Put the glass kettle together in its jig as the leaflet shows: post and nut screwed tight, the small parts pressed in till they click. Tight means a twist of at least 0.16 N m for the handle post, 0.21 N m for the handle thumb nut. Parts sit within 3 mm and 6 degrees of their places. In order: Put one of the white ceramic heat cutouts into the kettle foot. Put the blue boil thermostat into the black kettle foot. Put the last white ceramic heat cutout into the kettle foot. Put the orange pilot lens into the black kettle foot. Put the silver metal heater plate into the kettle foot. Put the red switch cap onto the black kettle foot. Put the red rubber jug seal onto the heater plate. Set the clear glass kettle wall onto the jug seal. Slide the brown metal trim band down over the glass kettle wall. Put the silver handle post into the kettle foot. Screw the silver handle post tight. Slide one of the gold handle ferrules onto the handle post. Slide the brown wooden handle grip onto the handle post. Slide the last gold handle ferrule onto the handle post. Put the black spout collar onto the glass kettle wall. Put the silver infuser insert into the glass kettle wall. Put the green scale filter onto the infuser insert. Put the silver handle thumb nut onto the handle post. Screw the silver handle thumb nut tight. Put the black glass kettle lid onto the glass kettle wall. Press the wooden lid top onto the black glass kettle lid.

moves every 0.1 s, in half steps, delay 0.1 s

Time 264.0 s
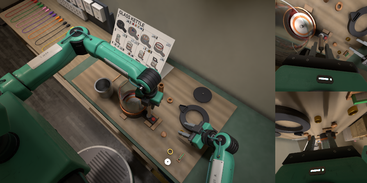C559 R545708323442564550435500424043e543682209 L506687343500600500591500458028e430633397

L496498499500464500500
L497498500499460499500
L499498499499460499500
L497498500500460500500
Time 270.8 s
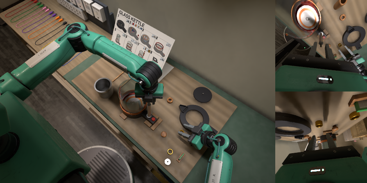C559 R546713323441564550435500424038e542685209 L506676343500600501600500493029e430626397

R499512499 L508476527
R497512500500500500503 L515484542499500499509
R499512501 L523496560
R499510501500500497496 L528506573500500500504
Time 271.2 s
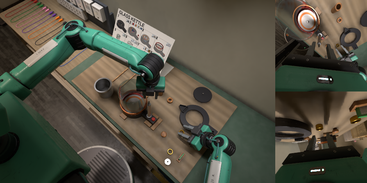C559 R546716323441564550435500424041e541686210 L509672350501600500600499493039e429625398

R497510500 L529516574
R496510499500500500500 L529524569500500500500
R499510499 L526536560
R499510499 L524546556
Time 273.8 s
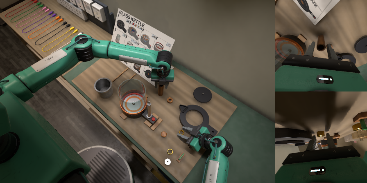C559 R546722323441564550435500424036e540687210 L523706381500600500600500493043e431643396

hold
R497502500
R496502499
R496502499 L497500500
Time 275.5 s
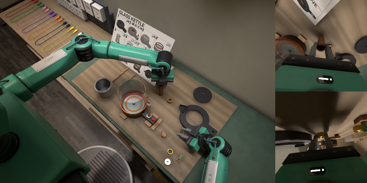C559 R545723323441564550435500424026e540688210 L523706381500600500600500493028e431643396

R497480497
R496472499
R490462502
R485452505
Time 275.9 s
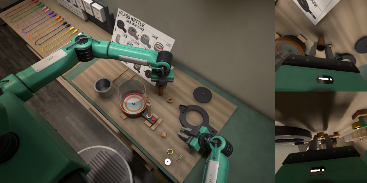C559 R545719323441564550435500424026e541686209 L523706381500600500600500493028e431643396

R473442511
R461434515
R451432520
R447428524
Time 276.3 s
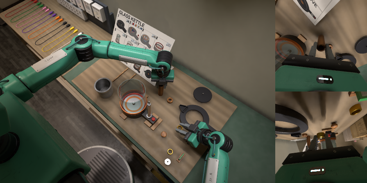C559 R539707326442564550435500424026e543683210 L523706381500600500600500493028e431643396

R447428524
R447428524
R447428521
R447426521
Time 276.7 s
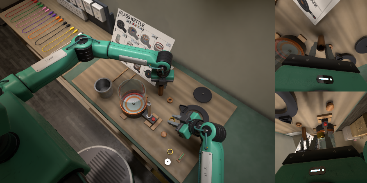C559 R528692331442564550435500424026e546681216 L523706381500600500600500493028e431643396

R448426520
R450430521
R451438523
R457450522
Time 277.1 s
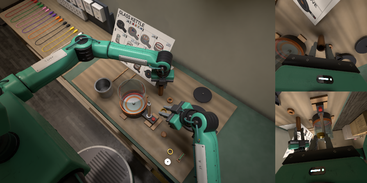C559 R518677336442564550435500424026e549679224 L523706381500600500600500493028e431643396

R461466521
R464480521
R467492521
R468500519
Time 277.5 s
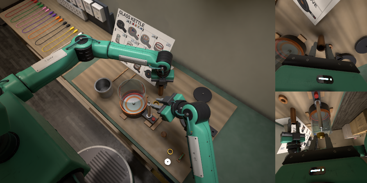C559 R510671340441564550435500424026e550679232 L523706381500600500600500493028e431643396

R472502518
R475500515
R482500510
R489500506
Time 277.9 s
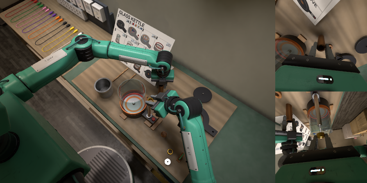C559 R505671344441564550435500424026e549681236 L523706381500600500600500493028e431643396

hold
hold
hold
R496500499
R496502499
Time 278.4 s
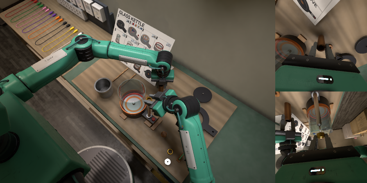C559 R504672344441564550435500424026e549681236 L523706381500600500600500493028e431643396

R496504499
R494506500
R496508502
R496508502
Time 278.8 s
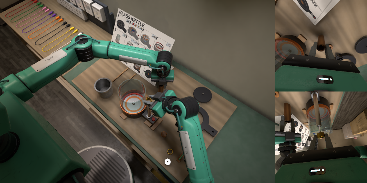C559 R504673344441564550435500424026e549682236 L523706381500600500600500493028e431643396

R497508500
R497506500
R499506499
R497506500
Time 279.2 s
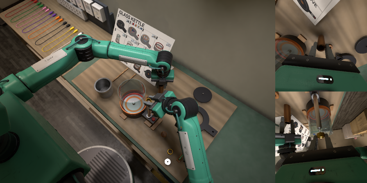C559 R504675345441564550435500424026e549683235 L523706381500600500600500493028e431643396

R497506500
R496506499
R497506497
R499508499
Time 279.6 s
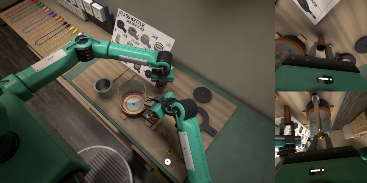C559 R504677344441564550435500424026e548683234 L523706381500600500600500493028e431643396

hold
R497502500
hold
hold
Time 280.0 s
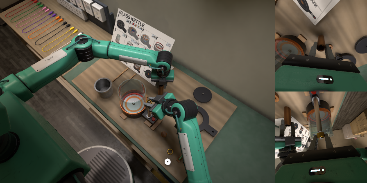C559 R504678344441564550435500424026e548684234 L523706381500600500600500493028e431643396

hold
R497498500
R497502500
R497506500
R499508499
R499508499
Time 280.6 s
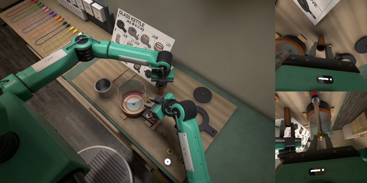C559 R504680344441564550435500424026e548684234 L523706381500600500600500493028e431643396

R497510500
R497512500
R497510500
R497510500
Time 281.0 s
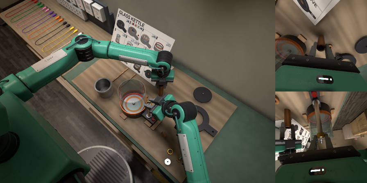C559 R504682344441564550435500424026e547685233 L523706381500600500600500493028e431643396

R497510500
R497510500
R497508500
R497508500
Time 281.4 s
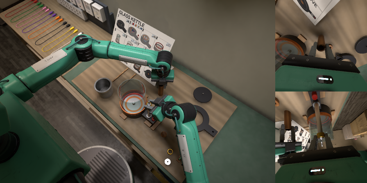C559 R504684344441564550435500424026e546686232 L523706381500600500600500493028e431643396

R496508502
R496510502
R497510500
R496510499
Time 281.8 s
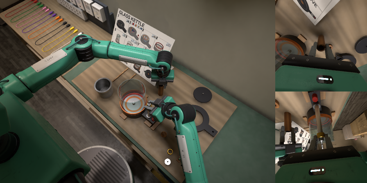C559 R504687344441564550435500424026e546687231 L523706381500600500600500493028e431643396

R496508499
R496508499
R497510500
R497510500
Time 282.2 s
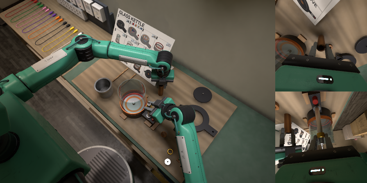C559 R504689344441564550435500424026e545687230 L523706381500600500600500493028e431643396

R496510502
R496510502
R497508500
R494508500
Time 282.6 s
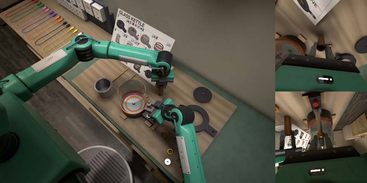C559 R504692344441564550435500424026e545688230 L523706381500600500600500493028e431643396

R494508500
R496508499
R496510499
R496510499
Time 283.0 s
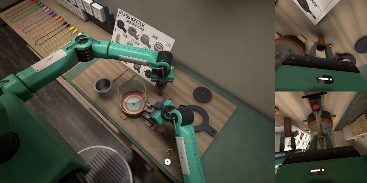C559 R504694344442564550435500424026e544689229 L523706381500600500600500493028e431643396

R497510500
R497508500
hold
hold
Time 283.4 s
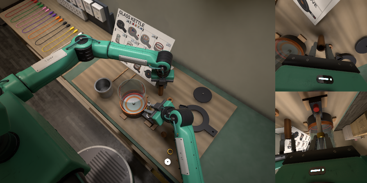C559 R504696344441564550435500424026e544689229 L523706381500600500600500493028e431643396

hold
R497500500
R497504500
R497506500
R497506500
R496504502
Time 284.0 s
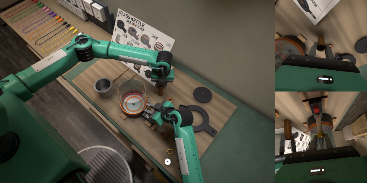C559 R504697344441564550435500424026e543690228 L523706381500600500600500493028e431643396

R497504500
R497506500
R497510500
R497510500
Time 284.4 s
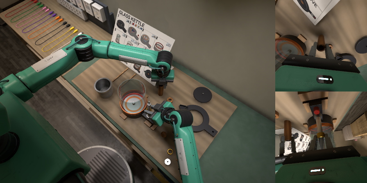C559 R504698344441564550435500424026e543690228 L523706381500600500600500493028e431643396

R497510500
R497508500
R497510500
R497510500
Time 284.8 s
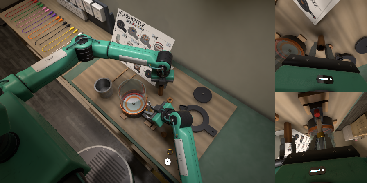C559 R504701344441564550435500424026e542691227 L523706381500600500600500493028e431643396

R496508499
R496508499
R497508500
R497508500
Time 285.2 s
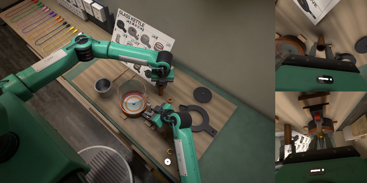C559 R504703344441564550435500424026e542692227 L523706381500600500600500493028e431643396

R497508500
R499508499
R499508499
R497510500
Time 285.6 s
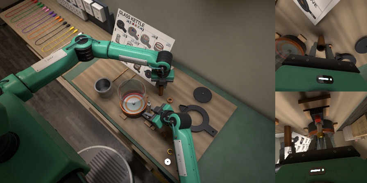C559 R504705344441564550435500424026e541692226 L523706381500600500600500493028e431643396

R497510500
R497508500
R497508500
R497508500
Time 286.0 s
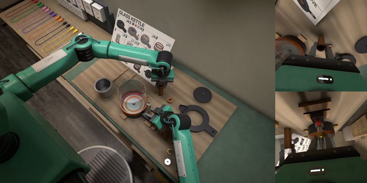C559 R504708344441564550435500424026e541693226 L523706381500600500600500493028e431643396

R497508500
R497508500e492510503
R497508500
R497508500
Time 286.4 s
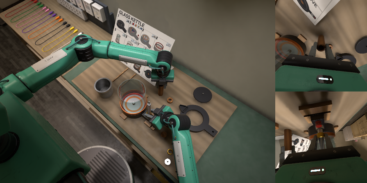C559 R504710344441564550435500424026e539695226 L523706381500600500600500493028e431643396

R497508500
R497508500
R497506500
hold
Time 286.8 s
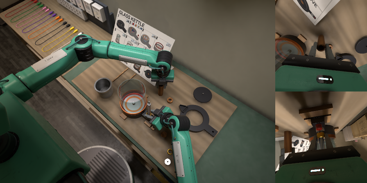C559 R504712344441564550435500424026e539695226 L523706381500600500600500493028e431643396

R499502499
R499502499
R497502500
R497500500
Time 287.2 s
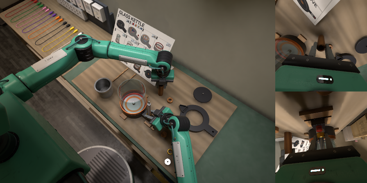C559 R504713344441564550435500424026e539695225 L523706381500600500600500493028e431643396

R497502500
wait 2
R497500500500500500514 L497498500
R497500500500500500510
R497498500
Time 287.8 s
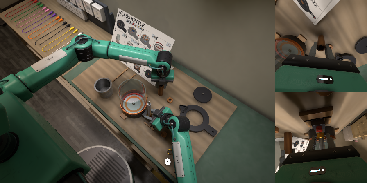C559 R504713344441564550435500424038e539695225 L523706381500600500600500493028e431643396

hold
hold
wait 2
R500494497 L497496500
R503492494499500499504 L497492500
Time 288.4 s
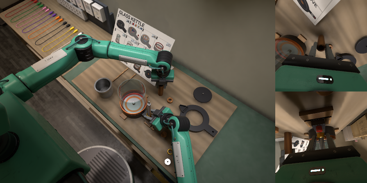C559 R504713344441564550435500424036e539695225 L523706381500600500600500493028e431643396

R508486491 L497482500
R512482487 L497476500
R516476483 L496470502
R519476480501498499500 L494466500
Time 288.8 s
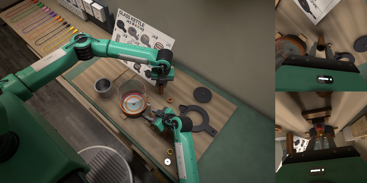C559 R507709342442564549435500424040e540693223 L523702381500600500600500493028e431641396

R519478477500494494500 L496458499
R518484473497490492503 L496452496
R515492470497484486500 L494444492
R515498467495480482496 L494434489
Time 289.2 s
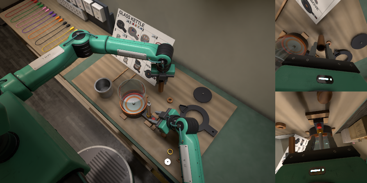C559 R512706336442569545441503419043e543688220 L523692380500600500600500493028e431636397

R515500464494476480500 L492426485
R516500463494474478500 L491420483
R514502461492474476500 L490418482
R513502463492474476500 L490418482
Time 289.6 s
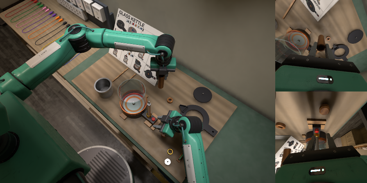C559 R515707328447579531458507410039e546683220 L522676377500600500600500493028e430627397

R514504461494474478500 L490420482
R517504461494474478500 L490420482
R517502461494474478500 L487428476
R516500463494474478500 L482442469
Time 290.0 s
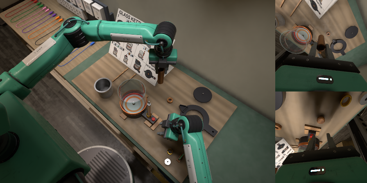C559 R519708320456588518477508403039e548678219 L520660373500600500600500493028e430619396

R515502464494474475500 L475458457
R515500464494474475500 L469472443
R516500463494474478500 L466484434
R519502463494474478500 L467490430
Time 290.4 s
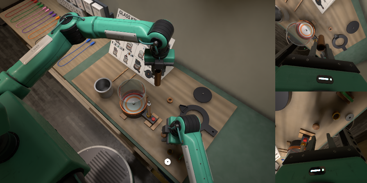C559 R523709312470595507498506400039e550674217 L514653361500600500600500493028e429615396

R517504464494474478500 L468494432
R515506464494474478504 L470498436
R516514466497474477500 L473500447
R515522464499474477500 L478500457
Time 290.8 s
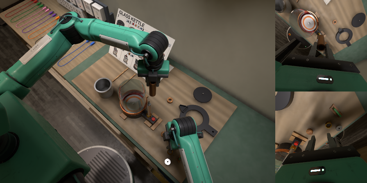C559 R527711304486599499518502402043e551671214 L509653348500600500600500493028e430614395

R510528469502476480497 L482500469
R506530473502480483500 L487502479
R505530483503486489500 L491502486
R503526489501492493500 L494502492
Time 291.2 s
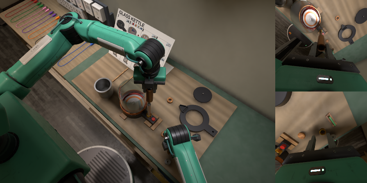C559 R529717299498600500532500405040e549669208 L506654343500600500600500493028e431614395

R500524494501496496500
R500520497
R499518499
R497514500
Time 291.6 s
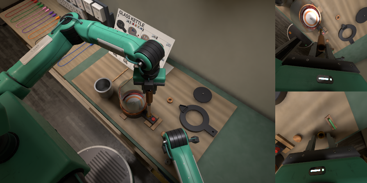C559 R530722298500600500534500406040e548669207 L506654342500600500600500493028e431615395

R497510500
R497506500
hold
hold
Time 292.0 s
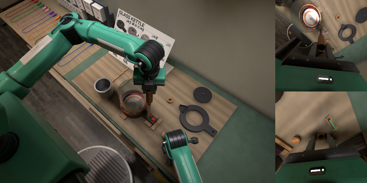C559 R530724298500600500534500406040e548670207 L506654342500600500600500493028e431615395

hold
L496500499
L496504499
R497500500 L496506499
L494506500
R499500499 L494506500
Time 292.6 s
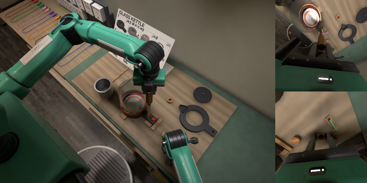C559 R530724298500600500534500406040e548670207 L506655342500600500600500493028e430615395

R499502499 L494506500
L494506500
L497506500
R497498500500500500460 L497508500
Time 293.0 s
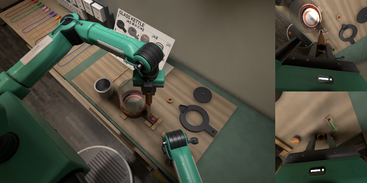C559 R530725298500600500534500406040e548670207 L505657342500600500600500493028e430616395

L496508499
L496508499
L497508500
L497510500
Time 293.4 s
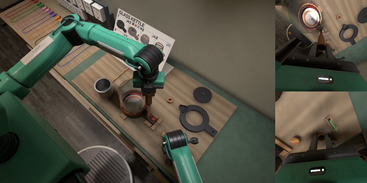C559 R530725298500600500534500406025e548670207 L505659342500600500600500493028e430617396

L497510500
L497508500
L497508500
L497508500
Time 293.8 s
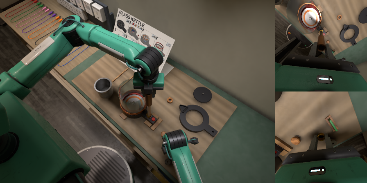C559 R530725298500600500534500406025e548670207 L506661342500600500600500493028e430619396

L496508499
L496508499
L497510500
L497510500
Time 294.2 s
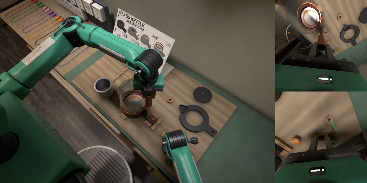C559 R530725298500600500534500406025e548670207 L506663342500600500600500493028e430620396

L497508500
L496506499
L496506499
L497508500
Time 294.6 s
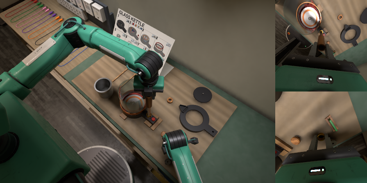C559 R530725298500600500534500406025e548670207 L506666342500600500600500493028e430621396

L497508500
L497508500
L497510500
L497510500
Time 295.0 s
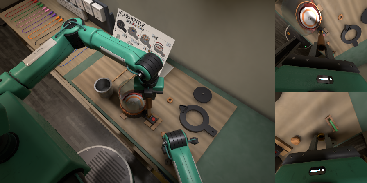C559 R530725298500600500534500406025e548670207 L506668342500600500600500493028e430622397

L497508500
L497508500
L497508500
L497508500
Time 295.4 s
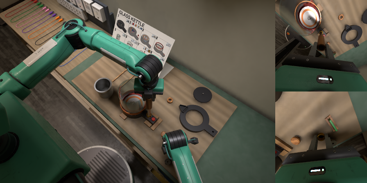C559 R530725298500600500534500406025e548670207 L506670342500600500600500493028e430624397

L496508499
L496506499
hold
hold
